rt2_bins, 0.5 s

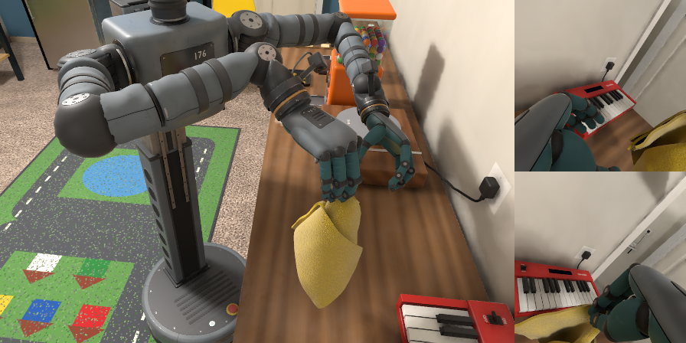R 533 30 318, 34 3 -94, 94 8 34, 0, tips 14 42 124, 21 49 125, 3 54 127, -13 47 121, -27 49 110. L 494 186 237, 26 -84 -47, -96 -29 0, 60, tips 15 -9 125, 21 -84 126, 4 -85 125, -12 -85 121, -27 -87 109. Camera 773 -328 697, -60 48 -65, 62 78 1

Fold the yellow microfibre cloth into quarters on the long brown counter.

0 128 128 128 128 128 128 254 128 128 128 128 128 128 128 128 128 128 128 128 128 128 128 134 104 125 126 126 134 117 128 125 128 128 132 128 128 133 129 128 133 128 128 132 128
